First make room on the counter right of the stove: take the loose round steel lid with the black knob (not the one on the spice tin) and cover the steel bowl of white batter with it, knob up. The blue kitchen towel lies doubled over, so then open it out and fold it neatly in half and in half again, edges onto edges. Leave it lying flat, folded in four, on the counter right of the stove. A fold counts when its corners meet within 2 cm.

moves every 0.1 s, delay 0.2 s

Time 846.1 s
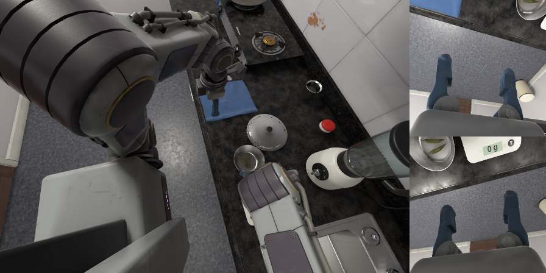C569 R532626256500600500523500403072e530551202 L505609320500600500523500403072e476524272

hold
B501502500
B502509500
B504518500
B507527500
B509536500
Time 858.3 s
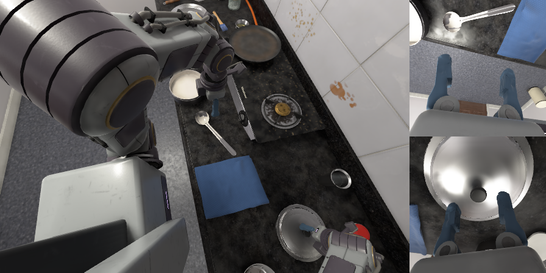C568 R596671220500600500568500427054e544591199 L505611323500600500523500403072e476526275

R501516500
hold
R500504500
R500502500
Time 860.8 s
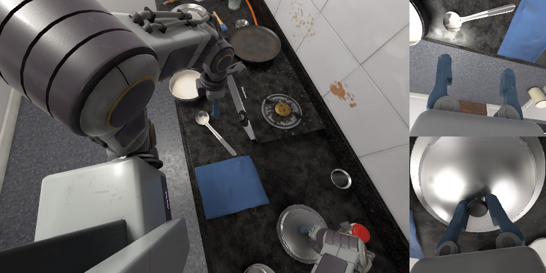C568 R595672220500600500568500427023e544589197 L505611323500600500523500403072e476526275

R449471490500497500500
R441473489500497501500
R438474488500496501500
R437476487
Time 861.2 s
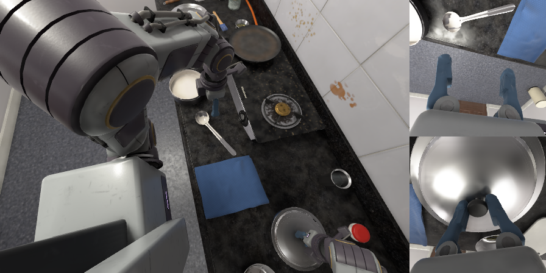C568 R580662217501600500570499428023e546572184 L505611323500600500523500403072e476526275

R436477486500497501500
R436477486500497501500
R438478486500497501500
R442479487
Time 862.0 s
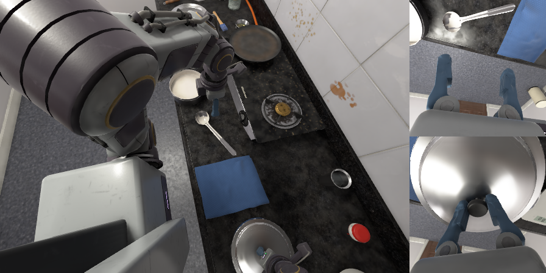C568 R543648209502600501574499433023e538555165 L505611323500600500523500403072e476526275

R497499499
hold
hold
hold
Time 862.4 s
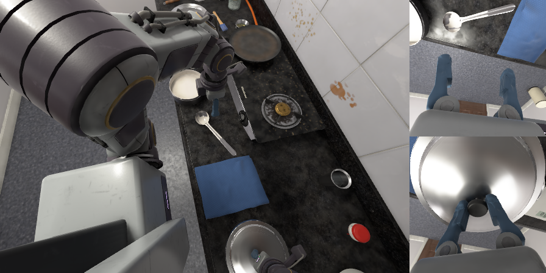C568 R540648208501600500574500433023e538555164 L505611323500600500523500403072e476526275

B500501500
B499506500
B499514500
B498522500
B497529500
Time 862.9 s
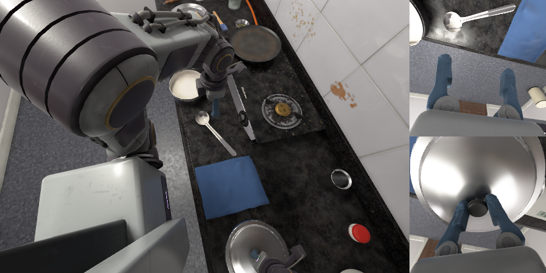C570 R541647205501600500574500433023e538555161 L505611319500600500523500403072e477525272

B496536499
B496543499
B496549500
B495554500
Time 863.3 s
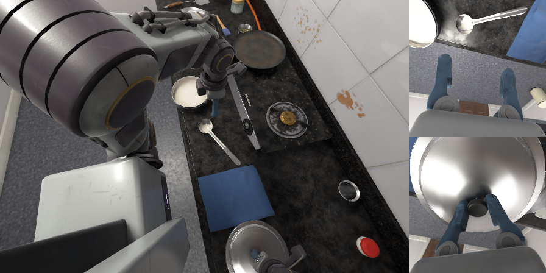C569 R540645214501600500575500434023e538553167 L503609328500600500523500403072e476523278

B494558499
B494562499
B494566499
B494569500
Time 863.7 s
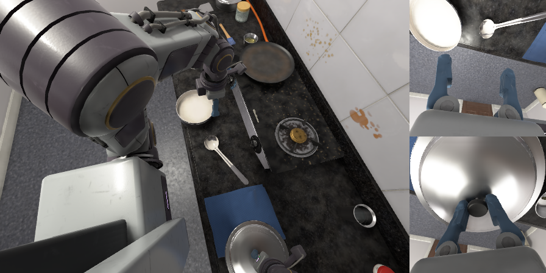C569 R538648216501600500575500433023e537555168 L502611330500600500523500403072e475526279

B493571500
B493572499
B493573499
B493573499
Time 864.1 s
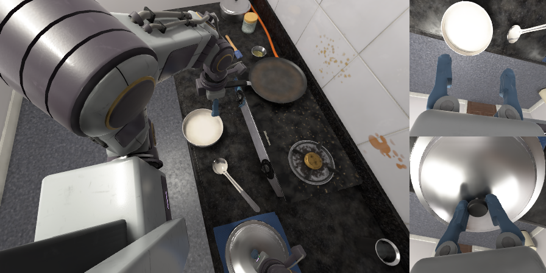C568 R538647218501600500574500433023e537555170 L503611333500600500522500403072e476525282

B493571499
B494569499
B494567500
B494563500
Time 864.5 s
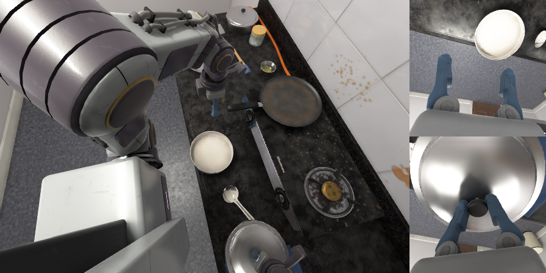C569 R539647212501600500574500433023e537555167 L504611326500600500522500403072e475525279

B494559499
B495554499
B495549499
B496543500
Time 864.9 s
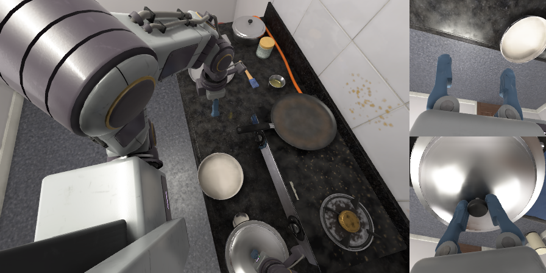C569 R540647216501600501575500433023e538555168 L504611330500600500523500403072e476525279

B497537500
B497530500
B498522500
B499515500
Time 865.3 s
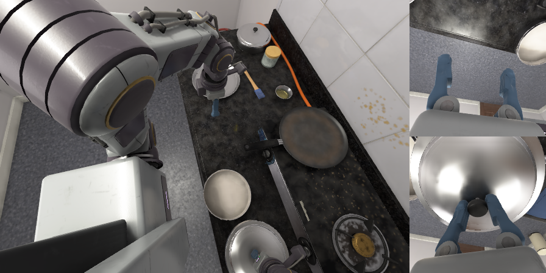C569 R539648212501600501575500433023e536555167 L503611326500600500523500403072e474526278

B499508500
hold
hold
hold
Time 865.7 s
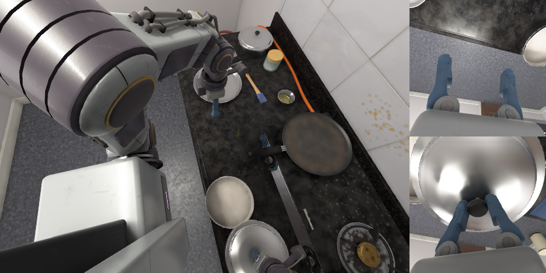C570 R541644204501600500573500432023e538552159 L507608319500600500521500402072e478522271

hold
hold
hold
R497501507
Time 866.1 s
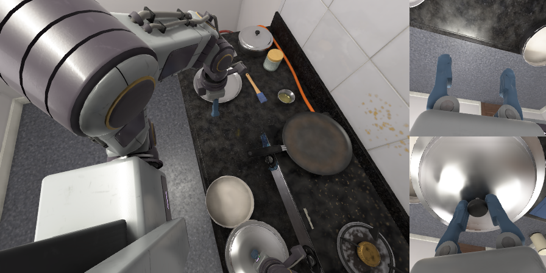C568 R543645209501600500575500434023e540553164 L506609323500600500523500403072e478524275

R494502515
R488505530
R482507543
R477508553
R475509558
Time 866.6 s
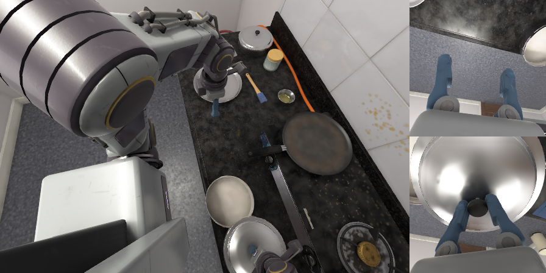C568 R539647217501600500575499433023e542554174 L506609323500600500523500403072e478524275

R475510560
R475511559e494516557
R477514552
R481518543
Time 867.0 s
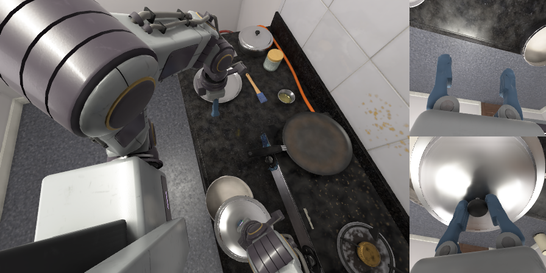C568 R532650234501600500575499433023e541557194 L506609323500600500523500403072e478524275

R487521530
R492523519
R496520510
R499517505
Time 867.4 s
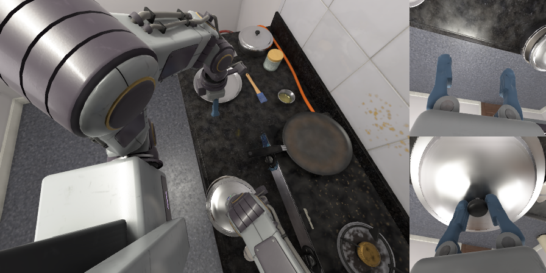C568 R526656248501600500575499434023e539564207 L506609323500600500523500403072e478524275

R500511502
R500507501
hold
hold
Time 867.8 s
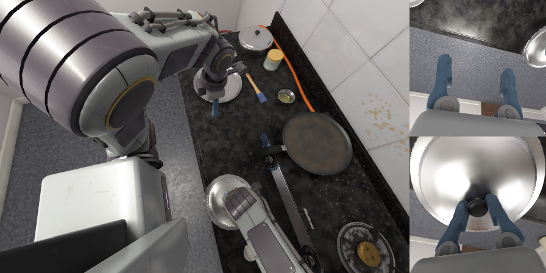C568 R525662250501600500575500434023e538567209 L506609323500600500523500403072e478524275

hold
R500500500
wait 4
R500501499
R500501499500500500510
R500501499500500500504
hold
hold
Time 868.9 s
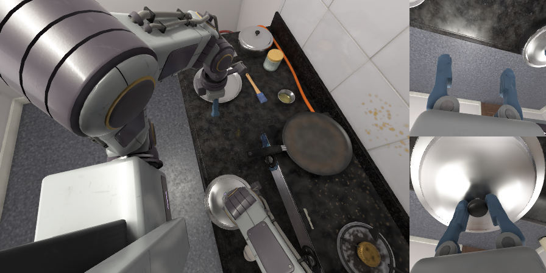C568 R525662249501600500575500434026e538567209 L506609323500600500523500403072e478524275

R500500500500500500517
R500499500
R500495500
R500486500
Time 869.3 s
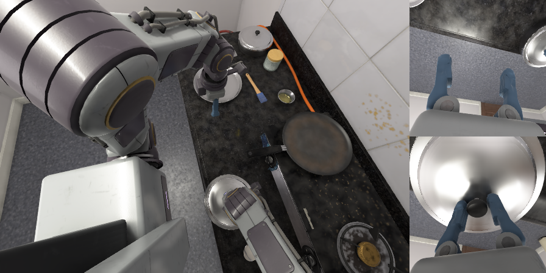C568 R525662249501600500575500434038e539567209 L506609323500600500523500403072e478524275

R501476499500501500500 L502501498
R501467498500503500500 L506503495500502500500
R502465494500507500496 L513507488500505500491
R503471489500512500500 L524512478500508500500
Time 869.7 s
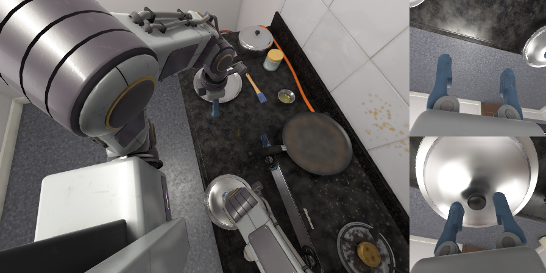C568 R526655249501600501574500433044e538562207 L507609323500600500523500403072e478524275

R504480484500517500494 L535517469500512500483e513505496
R505487481499521501500 L543521462500514500500e514505502
R505491480499524501497 L547523458500516500479e516505507
R505493479499525501500 L548524456499516499500e517506512
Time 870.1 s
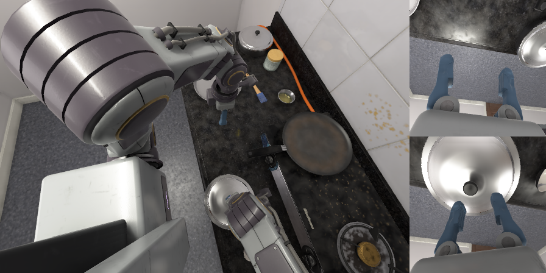C568 R527647245501600501562500421038e539557200 L517614314499600501511501401059e482525274

R505493478500525500497 L549524456499516499488e521508514
R506493478500524500500 L549524456499516499500e525511514
R506493479500524500497 L549524456500517499488e529515512
R506494480499523500500 L548523457500516499500e531519509
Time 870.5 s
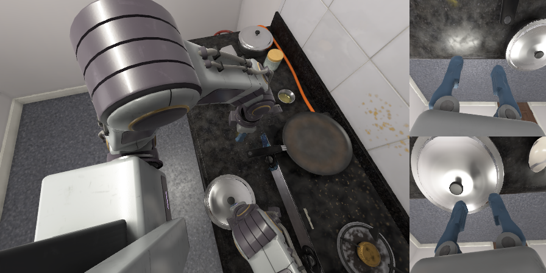C568 R529644237501600501533500406031e541556192 L535623298499600500490500400037e489528278

R504495482499521501500 L543521461500514499494e530520504
R503496486500516501500 L534516470499511499500e524517503
R502497490500511500500 L523511479499508499500e516512503
R501498495500506500500 L512506489e508507503
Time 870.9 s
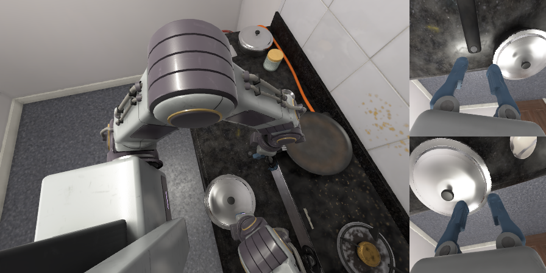C568 R530643231500600500512500401029e542555186 L548630287499600501476500403028e499534280

R501499498 Le503503502
L502500499
L501500500500500499500
hold
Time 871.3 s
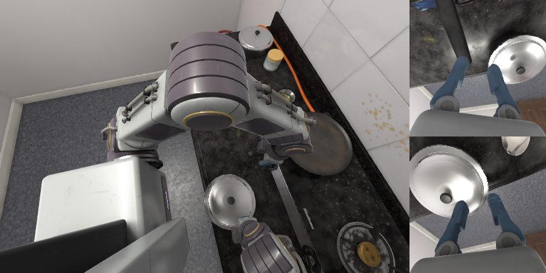C568 R531642230500600500507500400029e542555184 L551631284499600500473500404028e501536281

hold
hold
B502497495
B506489484
B510480470
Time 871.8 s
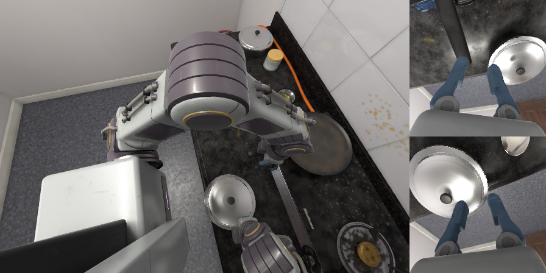C568 R531642230500600500507500400029e542555183 L551631284500600500472500404028e502536280

B514471456
B518463445
B521457436
B522452430
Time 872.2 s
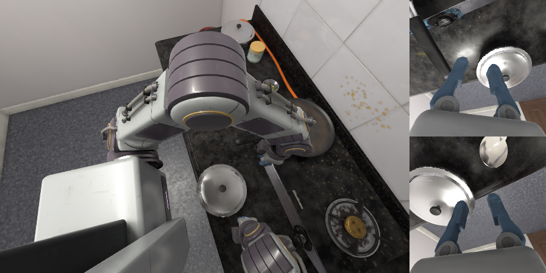C568 R534644217500600500500500400029e542556174 L559632269500600500465500406028e506537273

B523449425
B523448424
B523450425
B522453429
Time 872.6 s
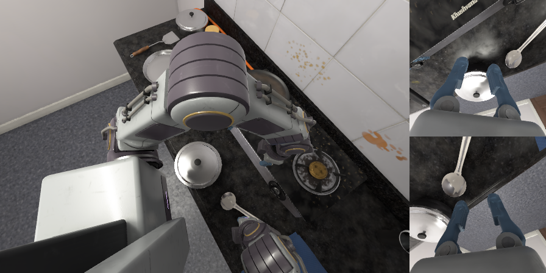C569 R533641214500600500498500400029e539554171 L558630265500600500464500407028e505535271

B520457435
B518463444
B515470455
B511479468
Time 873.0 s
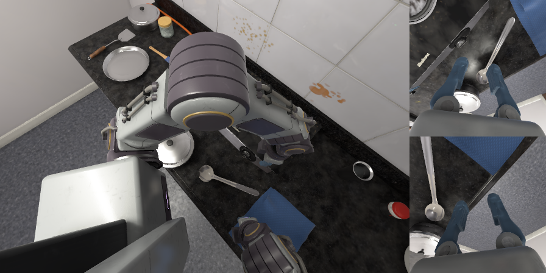C568 R537642218500600500502500400029e546555174 L560631271500600500467500405028e508536273

B506488482
hold
hold
hold
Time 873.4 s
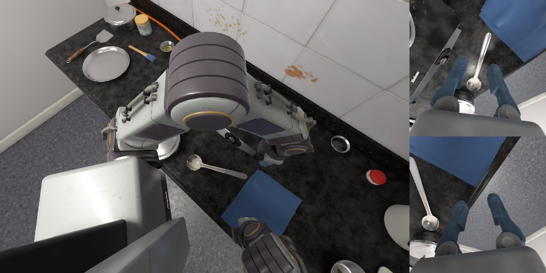C569 R532639230500600500507500400029e543552184 L552628284500600500472500404028e503533281

hold
hold
hold
R499502501500502500500 L501503500500501500500
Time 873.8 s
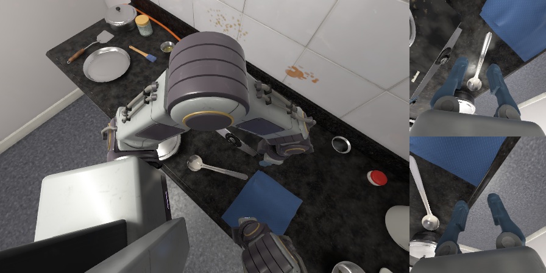C569 R532639230500600500507500400029e543552184 L552628284500600500472500404028e503533281

R498505501500504500500 L501507499500503500500
R497510503500509500500 L502514497500505500500
R496514505500513500500 L504520496500507500500e512512501
R494518506500517500500 L505527495500510500500e516516503
R493521507500520500500 L506531495500511500500e519519503
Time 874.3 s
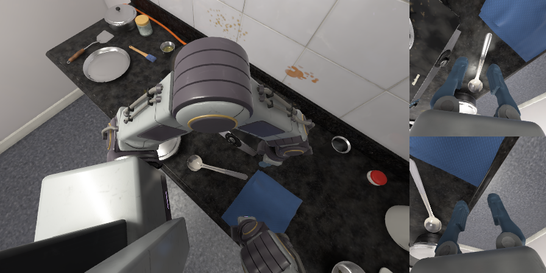C569 R531642231500600500496500400029e544554186 L553633283500600500466500406028e505535281

R492523507500522500500 L506534493500512500500e520522503
R492524508500523500500 L506535493500513500500e519523503
R492524508500523500500 L506535493500513499500e518525502
R492524508500522500500 L507535494500513499500e518526502
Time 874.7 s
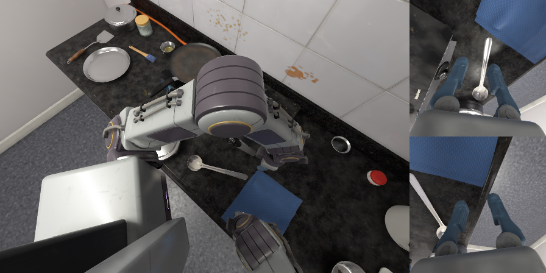C569 R529649233500600500474500403029e545560191 L555643281499600500455500411028e512542282

R492524508501522500500 L507535494500513499500e517527502
R492524508501522500500 L507535494500513500500e516528501
R493522507501521499500 L506532494500512500500e514527502
R493519506500518500500 L505528494500510499500e512524503
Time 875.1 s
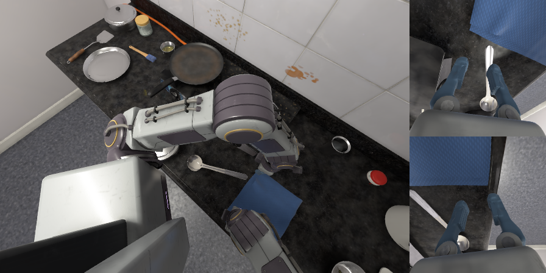C569 R525658236500600500447500415029e546567196 L558656279499600500441500420028e517551283

R495515505500514500500 L504521496500507499500
R497510504500510500500 L503515497500505499500
R498506502
L501504500
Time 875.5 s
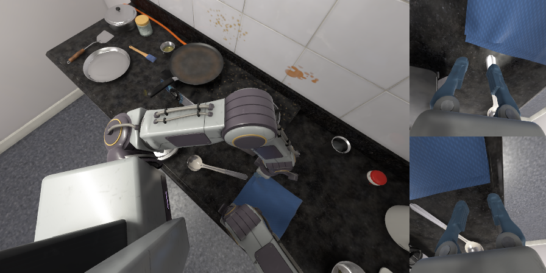C569 R524663238500600500435500424029e546572200 L559663278500600500434500425028e521558283

hold
hold
hold
R500507500 L500507500
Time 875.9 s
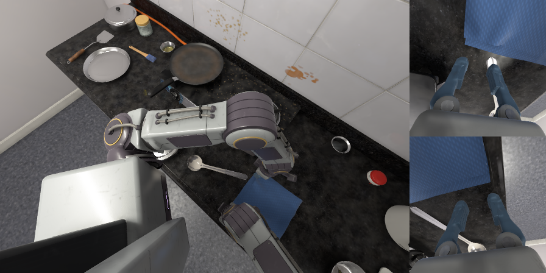C569 R524664238500600500433500425029e546573200 L559664278500600500434500425028e521559283

R501516500 L500516500
R501529500500499500500 L500529501
R502537500 L501537501
R501537500 L501537501
R501530500 L500531501
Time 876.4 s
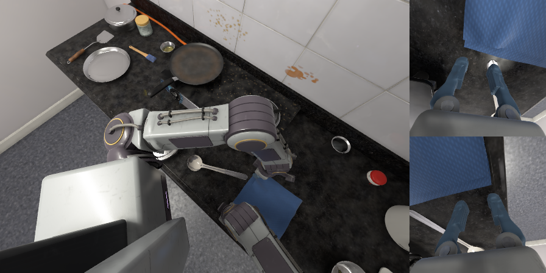C569 R524670238500600500434500425029e546579202 L559670278500600500434500425028e523566283

R501520500 L500520500
R500511501501500499494 L500512500500500500495
R500505501 L499505500
R501504502500500500490 L498503499500500500490
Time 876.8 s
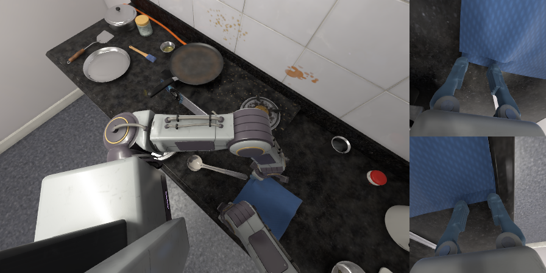C569 R524679238500600500434500425029e545584203 L559679278500600500434500425028e525573283

R502503502500500500490 L496503497500500500490
R503503503500500500490 L495502496500500500490e500500501
R503503503500500500492 L495502495500500500491e500500501
R503502504500500500494 L495502495500500500494e500500501
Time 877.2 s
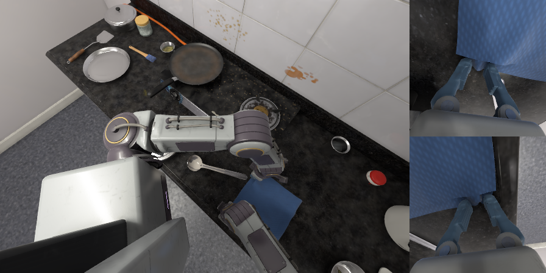C569 R525680239500600500434500425015e545584204 L559680278500600500434500425015e525573283

R503502504 L496501496
L496501497500499500495
R502501502
L498500498
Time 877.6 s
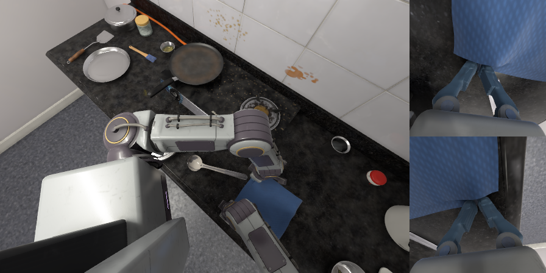C569 R526680240500600500434500425003e545584204 L558680276500600500434500425002e525573283

R500497501 L498497499
R500492500 L499491499
R500481500 L500481500
R500473500 L501472500
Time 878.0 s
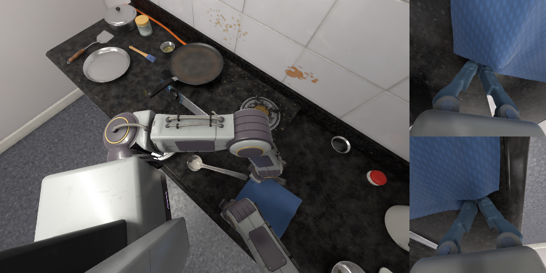C569 R526679241500600500434500425003e545584204 L557679276500600500434500425001e524572283

R501472500 L500472500
R500478500 L499478500
R500486500 L499487500
hold
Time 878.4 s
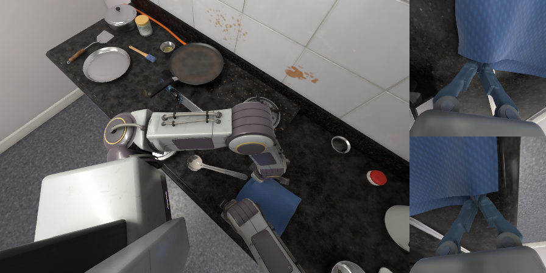C569 R526672241501600500434501425003e546577203 L557671276501600500434500425001e523564283

L500498500
hold
hold
hold
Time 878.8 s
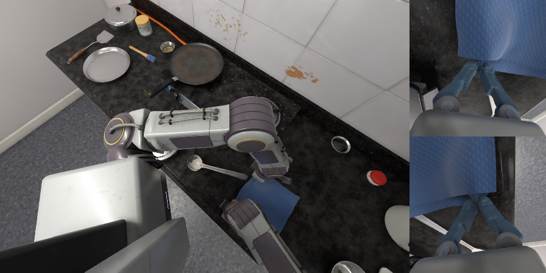C569 R527669241500600500434500425003e546576202 L557669276500600500434500425001e522563283

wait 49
R501494499500499500500 L501494500
R503487498500498500500 L501487500500499500500
R508474496499496499500e500482492 L503474500499496499500
R511463494498494498500e499473489 L505461500498494498500
R515450493497492497500e497463485 L506449500498493497500
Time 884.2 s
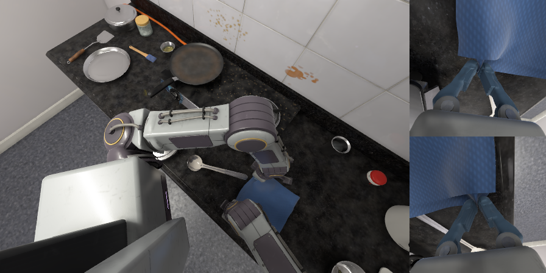C569 R527666240500600500435500424003e546573201 L557667276500600500435500424001e521560283

R517441491497491497500e494456481 L506441500498492497500
R519437490496490496500e491454479 L506437500497490496500
R520436490496489495500 L506436500496489495500
R522438490496487493500 L505437500496487493500
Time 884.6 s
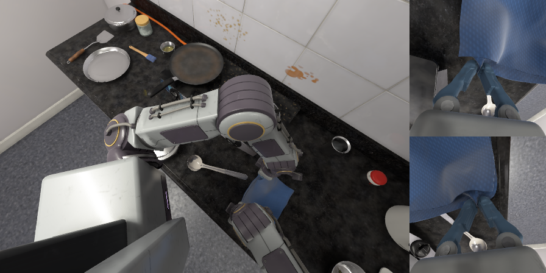C569 R532649238504600498442501418003e544559195 L559650276504600498441501419001e515546286

R524439490495485491500 L503439500496485491500
R527441490494484488500e472453486 L502441500495483490500
R528442490494483487500e468455487 L501442500495482488500
R529443490494482486500e466458487 L501443500495482487500
